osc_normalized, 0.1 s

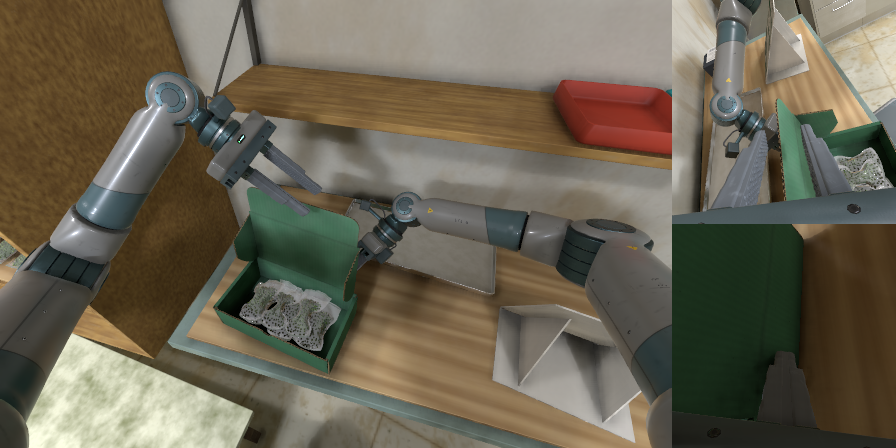R 547 -1 895, -35 66 -67, 63 -36 -69, 0. L 554 52 1174, -16 -74 -65, -88 40 -24, 40. Base. Head 0 46. Camera 138 0 1540, 69 0 -72, 0 -100 0

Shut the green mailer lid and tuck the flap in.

[0.000, 0.000, 0.000, 0.000, 0.000, 0.000, 1.00, -0.013, -0.019, -0.043, 0.000, 0.000, 0.000, 0.15, 0.000, 0.000, 0.000, 0.000, 0.000]
